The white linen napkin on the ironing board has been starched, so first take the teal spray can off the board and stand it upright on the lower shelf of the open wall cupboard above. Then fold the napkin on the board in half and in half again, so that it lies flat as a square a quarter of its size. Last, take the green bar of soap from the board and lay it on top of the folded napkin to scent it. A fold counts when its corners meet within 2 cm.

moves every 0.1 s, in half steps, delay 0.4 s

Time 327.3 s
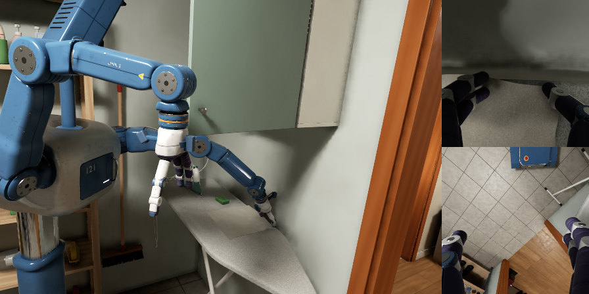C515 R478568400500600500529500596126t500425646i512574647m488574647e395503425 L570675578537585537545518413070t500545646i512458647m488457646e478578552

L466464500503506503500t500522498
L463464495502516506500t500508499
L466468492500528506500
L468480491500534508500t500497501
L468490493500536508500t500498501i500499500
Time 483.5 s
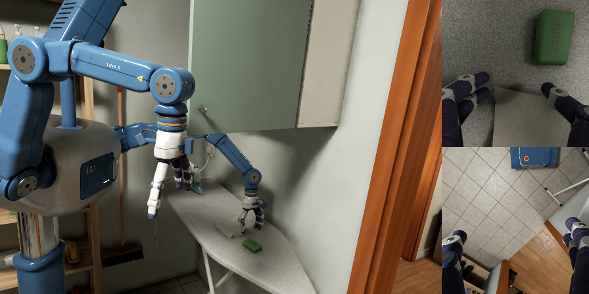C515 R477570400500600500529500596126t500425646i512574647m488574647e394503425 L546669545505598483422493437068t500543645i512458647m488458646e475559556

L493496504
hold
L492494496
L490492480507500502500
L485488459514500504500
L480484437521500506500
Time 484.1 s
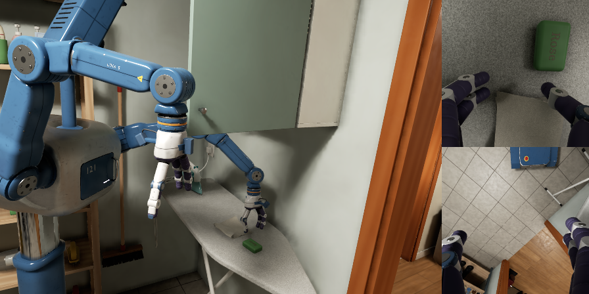C515 R477570400500600500529500596126t500425646i512574647m488574647e394503425 L547668544505598483422493437068t500543645i512458647m488458646e475560555

L480492429521500506500
L479514433517500507500
L479534454513500507500t500497500i500502500m500502500
L481546481t500494500i500505500m500505500
L482544497501498504500t500499500i500501500m500501500
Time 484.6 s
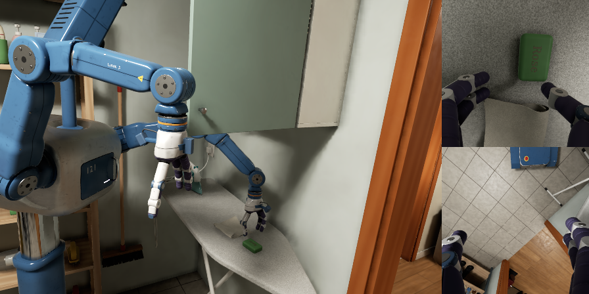C515 R477570400500600500529500596126t500425646i512574647m488574647e394503425 L545666531502600495422498437068t500543645i512458647m488458646e476557542

L483532505
L483520505
hold
hold
L477504505
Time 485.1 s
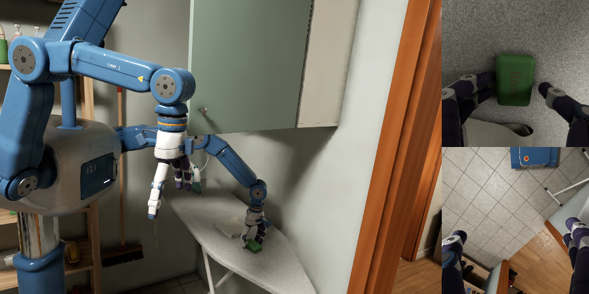C515 R477570400499600500529500596126t500425646i512574647m488574647e394503425 L545675524499600501422499437063t500541645i512460647m488460646e477565534

Lt500495500i500505500m500505500
hold
Lt500495500i500505500m500505500
Lt500495500i500505500m500505500
Lt500495500i500505500m500505500
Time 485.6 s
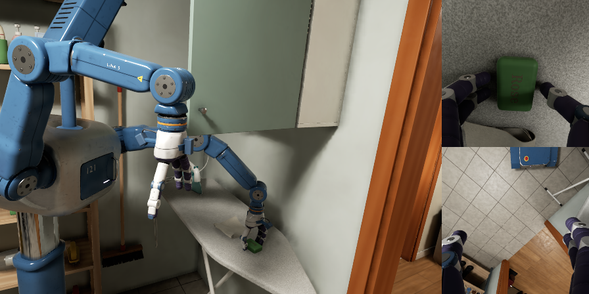C515 R477570400500600500529500596126t500425646i512574647m488574647e394503425 L545676524499600500422500437064t500541645i512460647m488460646e477566535

Lt500495500i500505500m500505500
Lt500495500i500506500m500505500
Lt500501500i500506500m500505500
Lt500498500i500502500m500501500
Lt500493498i500504498m500504499
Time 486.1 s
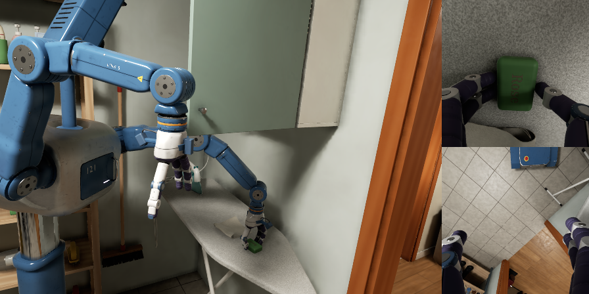C515 R477570400500600500529500596126t500425646i512574647m488574647e394503425 L545676524499600500422500437048t500533645i512468647m488468646e477566535

Lt500487497i500506498m500506499
Lt500487497i500507498
Li500509499m500508499
hold
Li500509498
Lm500508498
hold
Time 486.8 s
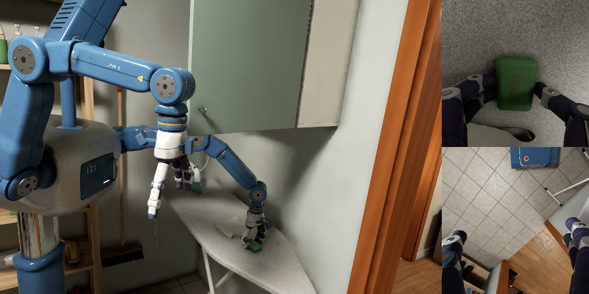C515 R477570400500600500529500596126t500425646i512574647m488574647e394503425 L545676524500600500422500437045t500532645i512469647m488469647e477566535

L477498505
L479478507
L479458519501500502500
L473446542500500500500
L462452566
L454474586
L453492597
L458496599
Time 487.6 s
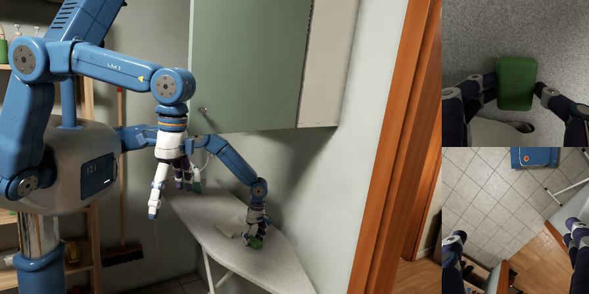C515 R477570400499600500529500596126t500425646i512574647m488574647e394503425 L545669526500600500422500437045t500532645i512470647m488469646e476558538

L462502592
L465512576
L471516555
L480512536
L487506519
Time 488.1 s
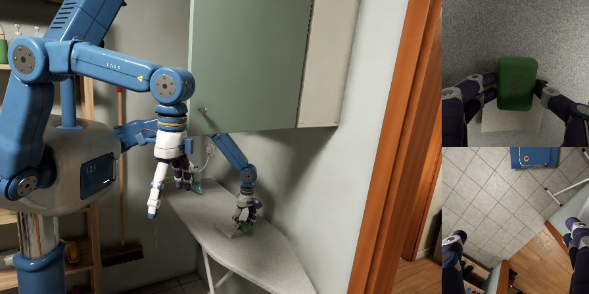C515 R477570400499600500529500596126t500425646i512574647m488574647e394503425 L535665548500600499422499437045t500532645i512470647m488469646e471549558

L492500509
L494496506
hold
hold
L490502507
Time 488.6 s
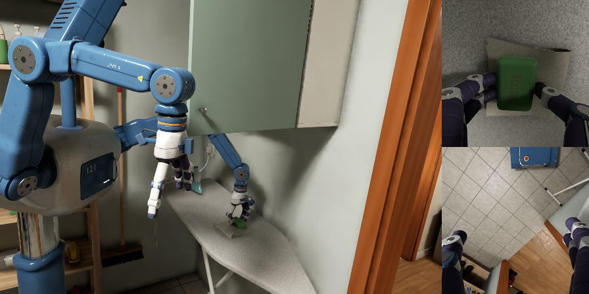C515 R477570400500600500529500596126t500425646i512574647m488574647e394503425 L531669557500600499422499437045t500532645i512470647m488469646e471550564

L488508510
L487510511
L487508512
L486506515
L484504516
L485502513
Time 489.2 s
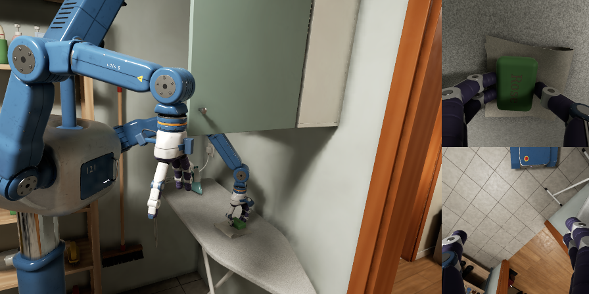C515 R477570400500600500529500596126t500425646i512574647m488574647e394503425 L531670558499600500422499437045t500532645i512470647m488469646e471551564

L487502512
L487502511
L488500510
hold
hold
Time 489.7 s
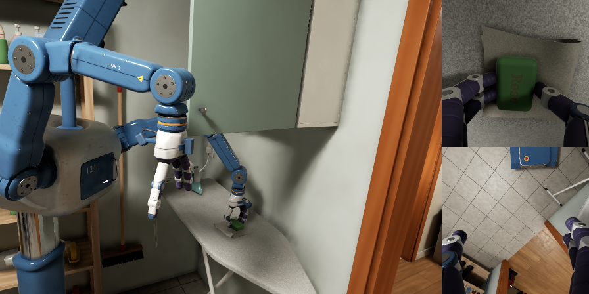C515 R477570400500600500529500596126t500425646i512574647m488574647e394503425 L529673560500600500422499437045t500532645i512470647m488469646e471552566

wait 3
L490496507
hold
L490496509
L488496510
L488496510
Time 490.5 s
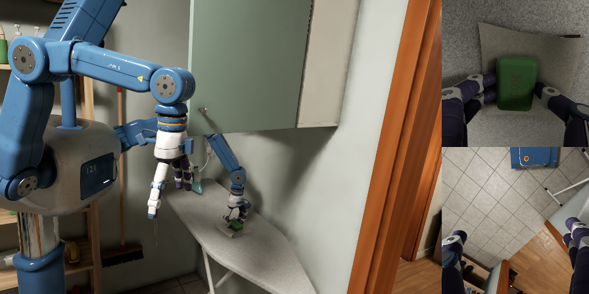C515 R477570400500600500529500596126t500425646i512574647m488574647e394503425 L528674561500600500422499437045t500532645i512470647m488469646e470553567

hold
L490496507
hold
L492494507
hold
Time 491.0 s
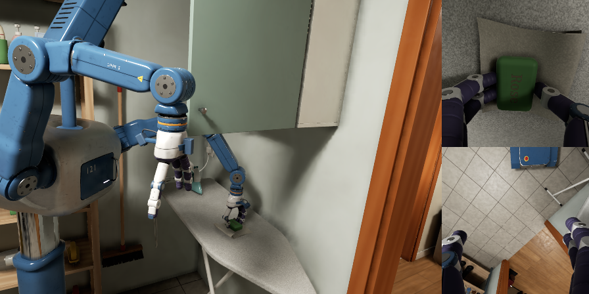C515 R477570400500600500529500596126t500425646i512574647m488574647e394503425 L527674562500600500422499437045t500532645i512470647m488469646e470553568

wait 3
L492498507
hold
L492498507
hold
hold
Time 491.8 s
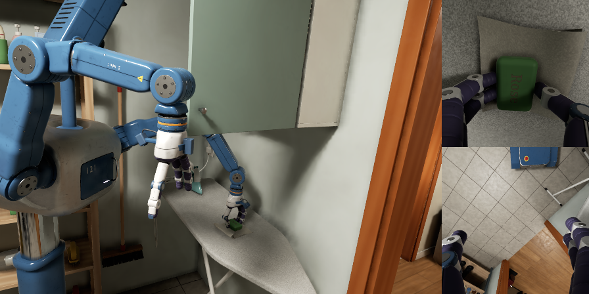C515 R477570400500600500529500596126t500425646i512574647m488574647e394503425 L527674562500600500422499437045t500532645i512470647m488469646e470553568

hold
hold
hold
L492496507
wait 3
L490498509
hold
L488496510
L488496510
L488498510
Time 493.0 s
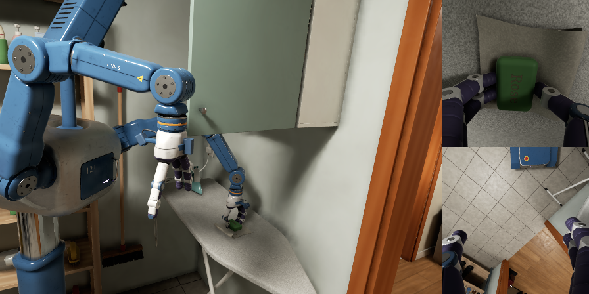C515 R477570400500600500529500596126t500425646i512574647m488574647e394503425 L527674562500600500422500437045t500532645i512470647m488469646e470553568

hold
L490496509
hold
hold
hold
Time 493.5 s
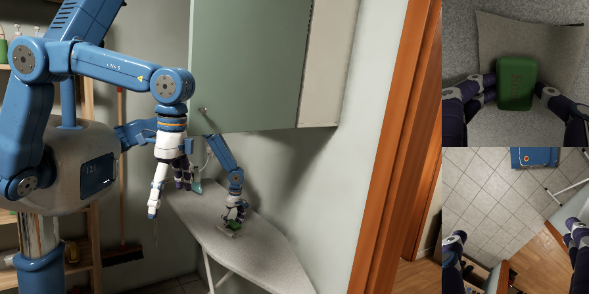C515 R477570400500600500529500596126t500425646i512574647m488574647e394503425 L526675563500600500422500437045t500532645i512470646m488469646e470553569

Lt500494499i500504499m500504499
Lt500499500i500501500m500501500
Lt500502500i500498500m500498500
Lt500504500i500496500m500496500
Lt500506500i500493500m500493500
Lt500506500
Lt500503500
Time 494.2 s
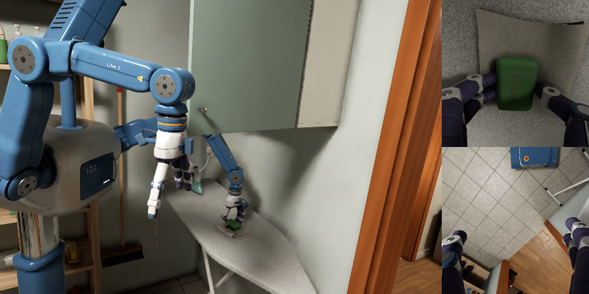C515 R477570400500600500529500596126t500425646i512574647m488574647e394503425 L526675563500600500422500437048t500533645i512469646m488469646e470553569

hold
L491496505
L491500505
L494502506
L494502506
hold
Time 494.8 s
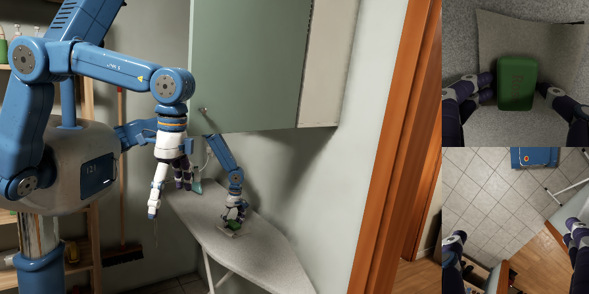C515 R477570400500600500529500596126t500425646i512574647m488574647e394503425 L526675563500600500422499437060t500539645i512462646m488462646e470553569

hold
hold
hold
Lm500500501
L492498507
hold
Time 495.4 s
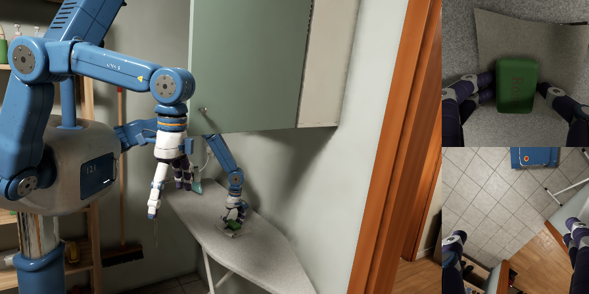C515 R477570400500600500529500596126t500425646i512574647m488574647e394503425 L526676563500600500422500437060t500539645i512462646m488462646e470553569

L492500507
L490500507
L488498508
L488498508
L488498508m500501500
L486498509
L484498509i500500501
hold
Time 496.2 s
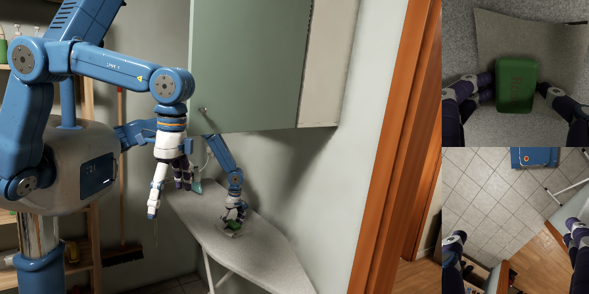C515 R477570400500600500529500596126t500425646i512574647m488574647e394503425 L526676563500600500422500437060t500539645i512462646m488461647e470553569

L486498509
Li500501500
L486500509m500502500
hold
Li500502500
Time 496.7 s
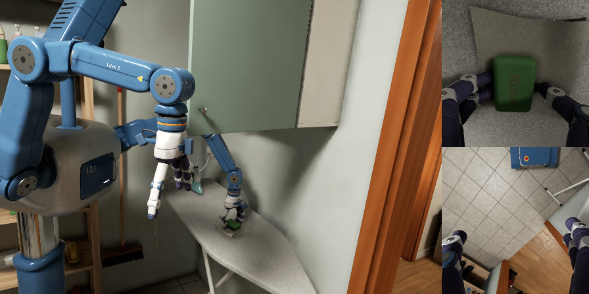C515 R477570400500600500529500596126t500425646i512574647m488574647e394503425 L525676563500600500422500437061t500539645i512461647m488461647e469553570

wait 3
L486498509i500502499
L486498509501498504500
L486498509i500502499m500503499
L485500507i500502500
L483498507
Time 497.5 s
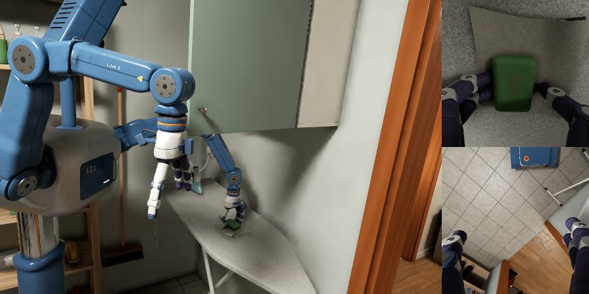C515 R477570400500600500529500596126t500425646i512574647m488574647e394503425 L524676563500600500422500437061t500539645i512461647m488461647e469553570

Lm500502500
L486498509
L486500509
Lt500501501
hold
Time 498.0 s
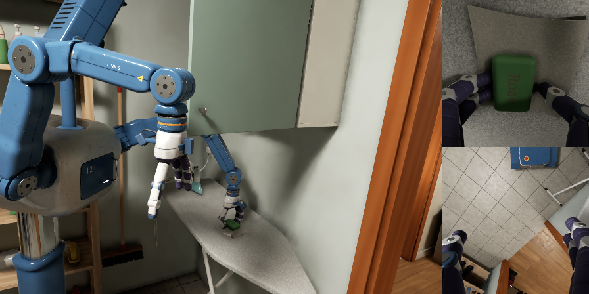C515 R477570400500600500529500596126t500425646i512574647m488574647e394503425 L524676563500600500422500437060t500539645i512462646m488463646e469553571

Li500501501m500501501
hold
L492494507t500502500i500500501m500500501
L490492509503500501500m500499500
L493490511t500505499i500496500m500496500
L493484511t500503500m500495500
L494472508t500504500i500494500m500494500
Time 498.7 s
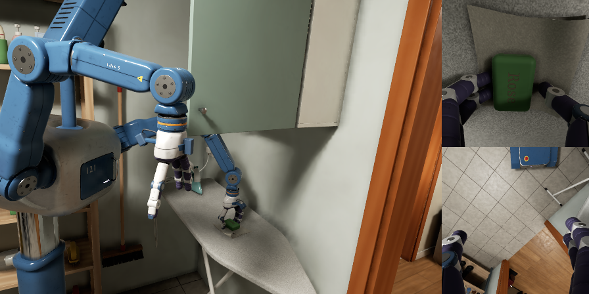C515 R477570400500600500529500596126t500425646i512574647m488574647e394503425 L523676563500600500422500437060t500539646i512462647m488462647e469552571

L494460506t500502500
L499452503
L510448493
L529456480502496499500
L551478467
